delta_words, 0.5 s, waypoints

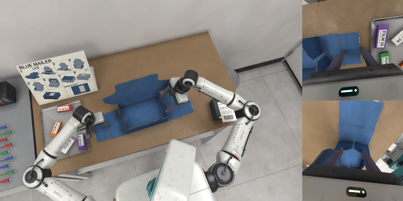R 87 1096 417, -36 93 -10, 31 2 -95, 75. L -274 1158 295, 7 100 2, -95 7 -31, 68. Base. Camera 1181, 1 93 37, 100 -1 0

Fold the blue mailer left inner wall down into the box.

R right 2 down 25 tipnear 1 tipright 2 open 2 L right 14 down 10 away 8 tipaway 0 B500500500
